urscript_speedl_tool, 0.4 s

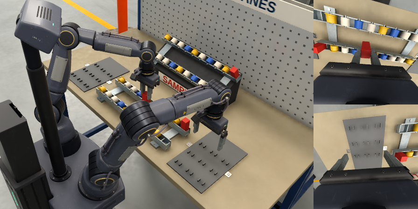R 232 872 842, 0 100 0, -68 0 74, 110. L -9 888 1113, 0 100 0, -76 0 65, 27. Base. Camera 1025, 3 65 76, 100 -4 0

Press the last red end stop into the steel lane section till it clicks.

speedl(in_tool([0.058, -0.151, 0.004, 0.00, 0.00, 0.00]), a=5) # right
rq_move(0) # right
speedl(in_tool([0.094, -0.213, 0.004, -0.01, 0.00, 0.12]), a=5) # left
rq_move(255) # left
set_base([0.000, 0.000, 0.000])
